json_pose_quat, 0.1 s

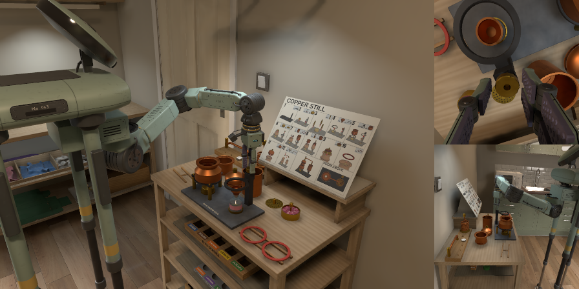R 633 -223 184, 2 1 -100, 38 93 1, 38. Base. Camera -121 -1011 715, 56 74 -38, 80 -61 0
{"arm": {"position": [0.633, -0.223, 0.184], "rotation": [0.007, 0.192, 0.981, 0.004], "gripper": 0.038}, "base": [0.000, 0.000, 0.000]}

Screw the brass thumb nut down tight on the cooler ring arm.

{"arm": {"rotation": [0.005, -0.063, 0.998, 0.000]}}
